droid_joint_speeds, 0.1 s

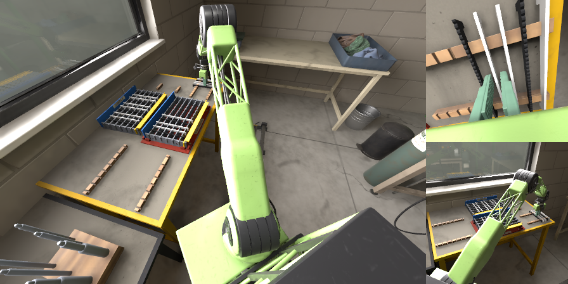R joints 17 53 72 0 55 -64, 1002 -286 5, 0 0 -100, 73 -68 0, 15. Torso joints 559. Base. Camera 9 159 627, 58 -30 -76, -46 -89 0

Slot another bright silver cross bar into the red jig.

[0.00, 0.00, 0.00, 0.00, 0.00, 0.00, 1.00, 0.000, 0.000, 0.000, 0.00]
